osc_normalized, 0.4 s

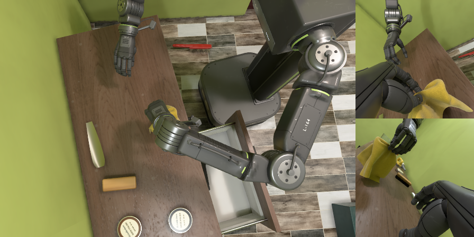R 585 -6 881, 20 44 -88, 36 80 48, 45, tips 13 10 104, 18 68 105, 4 68 105, -10 69 102, -23 70 92. L 518 200 930, 0 0 -100, -21 98 0, 0, tips 14 -38 102, 18 -49 105, 3 -47 104, -10 -44 102, -23 -45 92. Camera 528 391 1719, -7 -21 -98, -96 27 1

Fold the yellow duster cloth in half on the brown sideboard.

[0.061, 0.188, -0.054, 0.119, -0.032, 0.217, -0.12, 0.000, 0.000, 0.000, 0.000, 0.000, 0.000, 0.000, 0.000, 0.000, 0.000, 0.000, 0.000, 0.000, 0.000, 0.000, 0.001, 0.002, -0.001, 0.000, 0.000, 0.000, 1.00, 0.000, 0.000, 0.000, 0.000, 0.000, 0.000, 0.000, 0.000, 0.000, 0.000, 0.000, 0.000, 0.000, 0.000, 0.000]
